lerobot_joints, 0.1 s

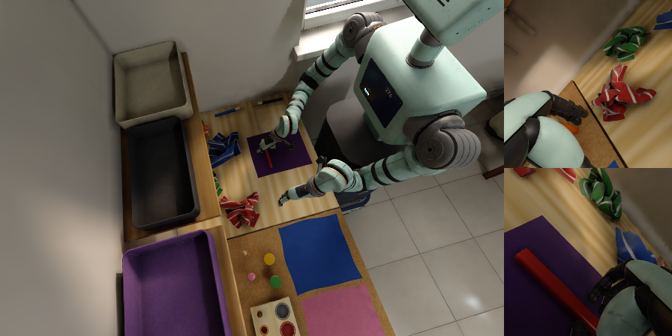R joints 24 20 -43 106 27 -98 85, 440 -85 4, 0 0 -100, 100 -4 0, 15, tips 14 20 91, 14 58 92, 5 36 59. L joints 22 -7 5 134 50 -147 54, 420 203 183, 0 0 -100, -100 0 0, 81, tips 13 10 103, 18 -89 104, 3 -90 105. Torso joints 273. Base. Camera 568 387 955, -4 -40 -92, -96 25 -7
{"right_j1.pos": 23.7, "right_j2.pos": 20.1, "right_j3.pos": -42.9, "right_j4.pos": 105.6, "right_j5.pos": 27.1, "right_j6.pos": -98.1, "right_j7.pos": 84.5, "right_grip.pos": 19, "right_thumb_x.pos": 13.8, "right_thumb_y.pos": 19.7, "right_thumb_z.pos": 90.6, "right_index_x.pos": 14.0, "right_index_y.pos": 58.4, "right_index_z.pos": 91.8, "right_middle_x.pos": 5.1, "right_middle_y.pos": 36.1, "right_middle_z.pos": 59.5, "left_j1.pos": 22.2, "left_j2.pos": -7.3, "left_j3.pos": 5.0, "left_j4.pos": 134.3, "left_j5.pos": 50.0, "left_j6.pos": -146.6, "left_j7.pos": 53.8, "left_grip.pos": 100, "left_thumb_x.pos": 12.7, "left_thumb_y.pos": 10.3, "left_thumb_z.pos": 103.3, "left_index_x.pos": 17.8, "left_index_y.pos": -89.1, "left_index_z.pos": 104.3, "left_middle_x.pos": 3.4, "left_middle_y.pos": -89.5, "left_middle_z.pos": 105.2, "t1.pos": 273.3, "forward.pos": 0.0, "left.pos": 0.0, "turn_left.pos": 0.0}

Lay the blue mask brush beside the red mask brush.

{"right_j1.pos": 23.7, "right_j2.pos": 20.1, "right_j3.pos": -42.9, "right_j4.pos": 105.6, "right_j5.pos": 27.1, "right_j6.pos": -98.1, "right_j7.pos": 84.5, "right_grip.pos": 19, "right_thumb_x.pos": 13.6, "right_thumb_y.pos": 19.9, "right_thumb_z.pos": 90.6, "right_index_x.pos": 13.8, "right_index_y.pos": 58.6, "right_index_z.pos": 91.9, "right_middle_x.pos": 5.1, "right_middle_y.pos": 36.2, "right_middle_z.pos": 62.2, "left_j1.pos": 22.2, "left_j2.pos": -7.3, "left_j3.pos": 5.0, "left_j4.pos": 134.3, "left_j5.pos": 50.0, "left_j6.pos": -146.6, "left_j7.pos": 53.8, "left_grip.pos": 100, "left_thumb_x.pos": 12.7, "left_thumb_y.pos": 10.3, "left_thumb_z.pos": 103.3, "left_index_x.pos": 17.8, "left_index_y.pos": -89.1, "left_index_z.pos": 104.3, "left_middle_x.pos": 3.4, "left_middle_y.pos": -89.5, "left_middle_z.pos": 105.2, "t1.pos": 273.4, "forward.pos": 0.1, "left.pos": 0.0, "turn_left.pos": 0.0}
